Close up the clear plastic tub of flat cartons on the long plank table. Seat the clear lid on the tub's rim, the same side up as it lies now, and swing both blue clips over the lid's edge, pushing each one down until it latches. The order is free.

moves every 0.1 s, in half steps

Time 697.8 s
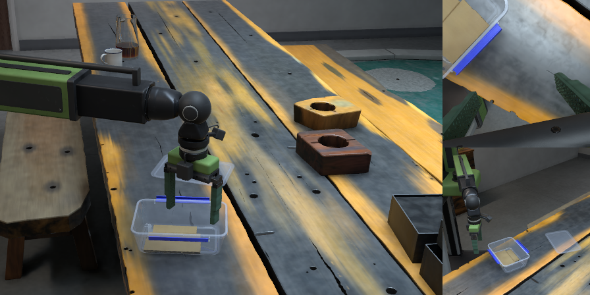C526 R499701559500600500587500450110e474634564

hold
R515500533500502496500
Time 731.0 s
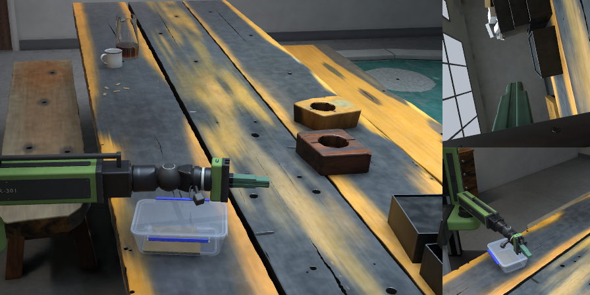C526 R548706610600500503500600500000e456706606

R460500418500422500500
R425502415498422500500
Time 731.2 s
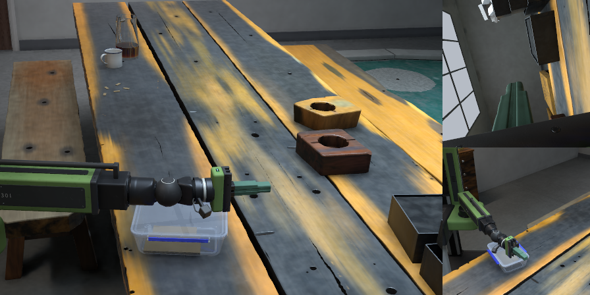C526 R547706604597500523500600500000e457706589

R395504412498424500500
R368504411498428502500
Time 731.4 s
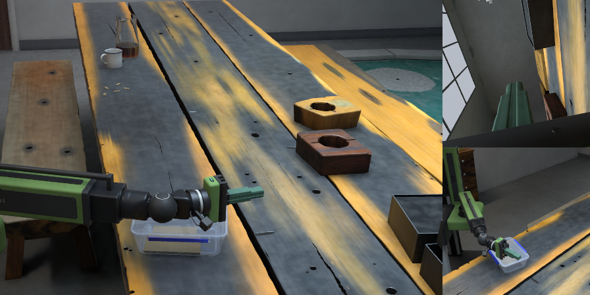C526 R540706597591500542500600499000e455706573

R350506413498430502500
R341508416498436502500
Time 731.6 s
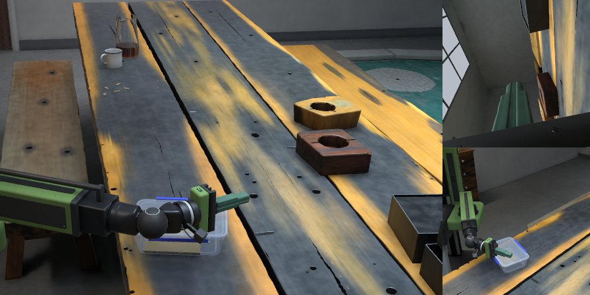C526 R529707591581501558500600499000e451706559

R337510418496440502500
R333514422496444504500
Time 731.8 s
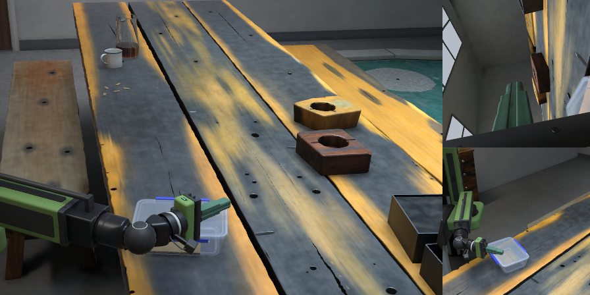C526 R517707584571502570499600498000e446706547

R338522428493448507500
R365554441482460516500
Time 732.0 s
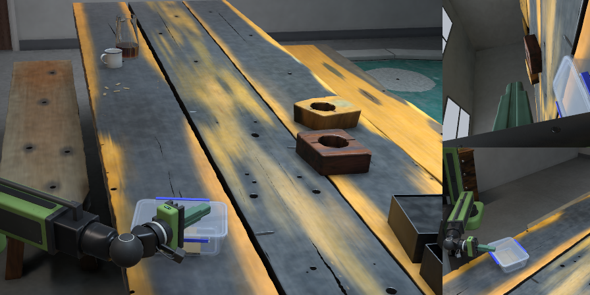C526 R507708580563503577499600497000e442706537

R403590459468472523500
R443620478457482530500
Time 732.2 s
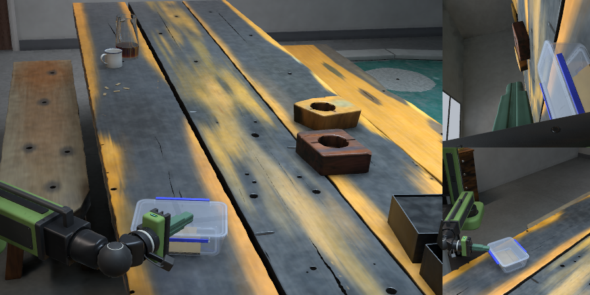C526 R495714574553512584495599490000e438706531

R471632489451490533500
R487630495451494531500
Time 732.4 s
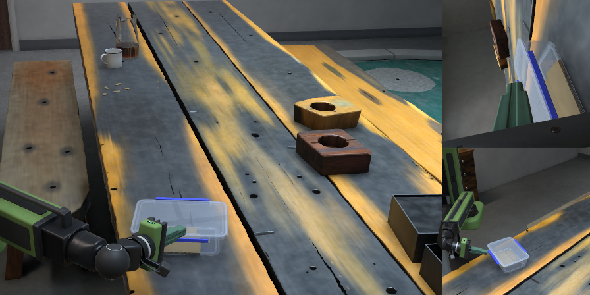C526 R492724573549526583487597477000e438706531

R494616503452498527500
R496584521466500520500
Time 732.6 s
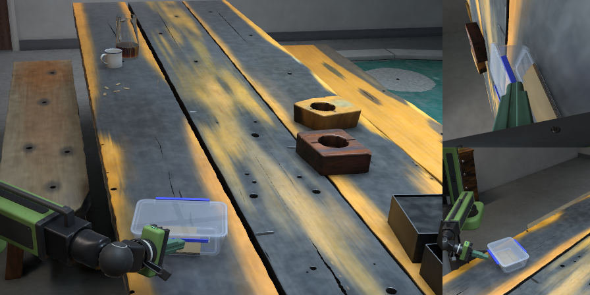C526 R492733573546540579480592465000e440706533

R497546534481500510500
R499508534496500502500
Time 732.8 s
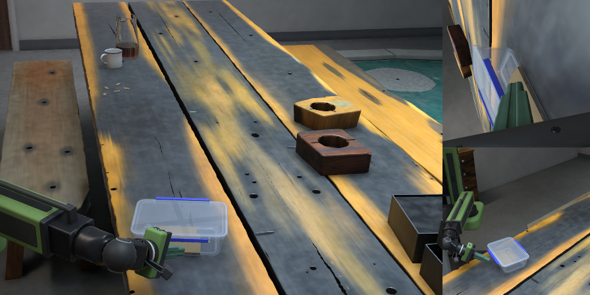C526 R491738575544548576476588459000e440706537

R500484524506500495500
R500472516511500493500
